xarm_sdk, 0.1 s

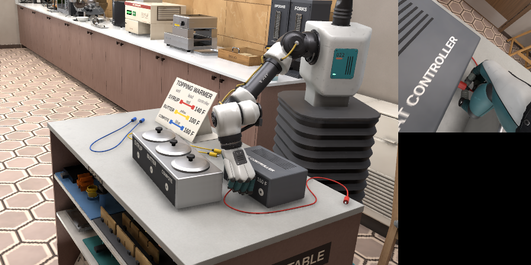R 462 -440 24, -29 -4 -96, 87 40 -28, 0, tips 17 38 106, 19 52 109, 7 45 63, -10 42 56, -22 42 51. Base. Camera 1598 -714 600, -94 12 -33, 12 99 5
arm.set_servo_cartesian([462.2, -440.0, 24.3, -163.4, -4.6, 113.0])
arm.set_gripper_position(0)
arm.move_thumb(16.7, 38.1, 105.5)
arm.move_index(19.0, 51.9, 108.7)
arm.move_middle(6.9, 45.2, 62.7)
arm.move_ring(-10.5, 42.2, 56.1)
arm.move_little(-21.8, 41.9, 50.8)
base.move(0.0, 0.0, 0.0)

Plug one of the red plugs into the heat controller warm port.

arm.set_servo_cartesian([459.8, -431.8, 25.3, -163.6, -4.6, 113.4])
arm.move_thumb(18.4, 40.8, 104.2)
arm.move_index(20.2, 46.0, 104.9)
arm.move_middle(6.9, 45.3, 62.7)
arm.move_ring(-10.5, 42.0, 55.9)
arm.move_little(-21.3, 41.9, 50.6)
base.move(0.0, 0.1, 0.0)
